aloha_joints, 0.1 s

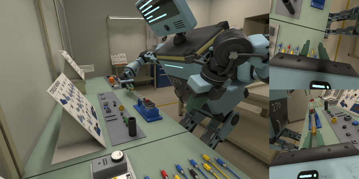R joints 68 96 -69 116 -10 62 -119, 333 -303 78, 0 98 -22, 100 0 0, 16. L joints 112 97 -64 135 124 -82 -50, 315 319 174, 0 -46 -89, -100 0 0, 30. Torso joints 331. Base. Camera 631 651 368, -31 -91 -28, -94 34 -6
[1.959, 1.697, -1.109, 2.364, 2.161, -1.439, -0.864, 0.27, 1.186, 1.667, -1.197, 2.022, -0.170, 1.090, -2.070, 0.15, 0.331, 0.000, 0.000, 0.000]

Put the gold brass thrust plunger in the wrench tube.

[1.959, 1.697, -1.109, 2.364, 2.161, -1.439, -0.864, 0.27, 1.163, 1.640, -1.217, 2.011, -0.182, 1.072, -2.108, 0.09, 0.331, 0.000, 0.000, 0.000]
